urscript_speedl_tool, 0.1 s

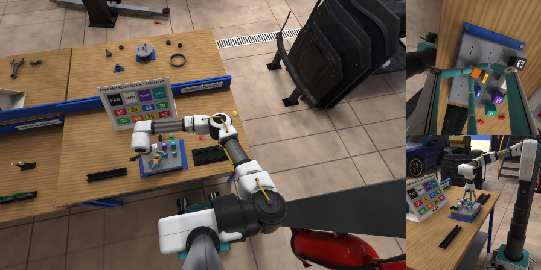R -275 1063 306, 0 100 0, 3 0 100, 19, tips 0 -10 195, 19 6 198, -18 3 198. Base. Camera 1136, 0 91 41, 100 0 0

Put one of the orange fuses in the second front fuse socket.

speedl(in_tool([-0.017, 0.002, -0.102, 0.02, 0.01, 0.26]), a=5)
rq_move(249)
set_thumb([0.000, 0.000, 0.000])
set_index([0.000, 0.000, 0.000])
set_middle([0.000, 0.000, 0.000])
set_base([0.000, 0.000, 0.00])
